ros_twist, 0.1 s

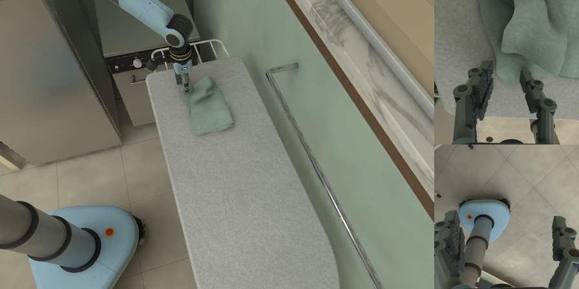R 517 -241 1055, 1 0 -100, 0 -100 0, 104. L 243 625 910, 0 2 -100, 71 -70 -1, 37. Camera 611 101 1660, -19 44 -88, 89 46 4

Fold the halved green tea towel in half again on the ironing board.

right_twist: {linear: {x: 0.000, y: 0.000, z: 0.000}, angular: {x: 0.00, y: 0.00, z: 0.00}}
right_gripper: {position: 0.104}
left_twist: {linear: {x: -0.030, y: 0.031, z: 0.061}, angular: {x: 0.00, y: 0.00, z: 0.00}}
left_gripper: {position: 0.046}
